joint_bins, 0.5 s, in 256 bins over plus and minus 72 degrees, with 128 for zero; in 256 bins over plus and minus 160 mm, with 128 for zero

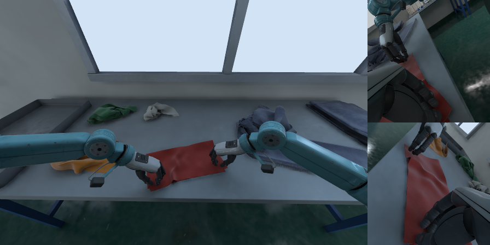R joints 59 51 -54 115 79 -63 -19, 473 -146 17, 1 4 -100, 34 94 4, 9, tips 15 36 124, 21 59 125, 4 59 125. L joints 99 54 -106 121 99 -39 -20, 400 108 17, -12 -7 -99, -18 98 -4, 6, tips 15 -36 125, 21 -57 126, 4 -58 126. Torso joints 203. Base. Head 0 40. Camera 198 0 466, 77 0 -64, 0 -100 0

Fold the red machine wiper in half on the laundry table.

128 128 128 128 128 128 128 35 128 126 128 128 128 128 128 128 128 130 129 126 128 131 128 124 18 128 128 128 128 128 128 128 129 128 128 128 128 128 128 128
